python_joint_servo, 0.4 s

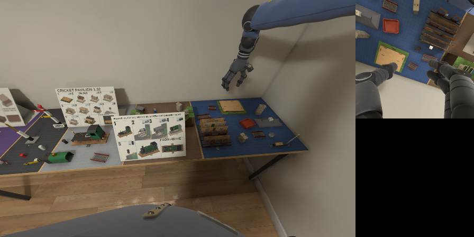R joints 121 24 -129 86 -67 30 24, 884 -201 317, 0 0 -100, -56 83 0, 74, tips 0 -55 177, 15 42 178, -15 42 178. Torso joints 734. Base. Camera 136 11 748, 66 14 -74, 20 -98 0
arm.servo_j([2.119, 0.425, -2.258, 1.494, -1.167, 0.521, 0.411])
arm.gripper.move(0.074)
arm.move_thumb(0.000, -0.055, 0.177)
arm.move_index(0.015, 0.042, 0.178)
arm.move_middle(-0.015, 0.042, 0.178)
torso.move(0.734)
base.move(0.000, 0.000, 0.000)

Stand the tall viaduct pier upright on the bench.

arm.servo_j([2.047, 0.500, -2.265, 1.389, -1.199, 0.474, -0.018])
arm.gripper.move(0.055)
arm.move_thumb(0.000, -0.043, 0.176)
arm.move_index(0.015, 0.034, 0.177)
arm.move_middle(-0.015, 0.034, 0.177)
